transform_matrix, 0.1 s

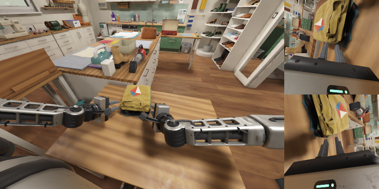R 429 81 898, 72 47 -51, 53 9 84, 22. L 395 278 895, 84 -20 -51, -53 -9 -84, 22. Base. Head 20 42. Camera 118 28 1283, 70 25 -67, 34 -94 0
right matrix: -0.441 0.533 0.722 0.429 0.878 0.089 0.470 0.081 0.186 0.841 -0.508 0.898; gripper: 0.022
left matrix: -0.123 -0.534 0.837 0.395 -0.975 -0.091 -0.201 0.278 0.184 -0.841 -0.510 0.895; gripper: 0.022
base: 0.000 0.000 0.000
head: 0.349 0.735

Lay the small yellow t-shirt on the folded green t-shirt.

right matrix: -0.434 0.591 0.680 0.428 0.876 0.100 0.472 0.070 0.211 0.800 -0.561 0.907
left matrix: -0.118 -0.591 0.798 0.391 -0.971 -0.099 -0.217 0.287 0.207 -0.801 -0.562 0.903
base: 0.000 0.000 -0.001
